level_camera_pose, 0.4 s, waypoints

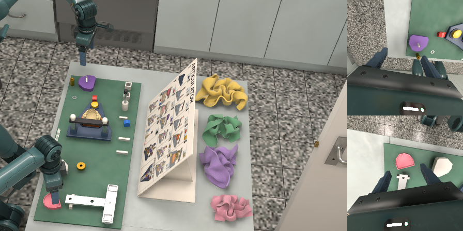R -232 1463 954, -1 100 0, -32 -1 95, 78. L -184 1421 1538, 0 100 0, -20 0 -98, 90. Base. Camera 1543, 8 75 66, 99 -10 0
R442866489499600500468499595078 L454855634500600500480500402090 B500500500

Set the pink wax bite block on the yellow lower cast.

R442869489500600500463500593078
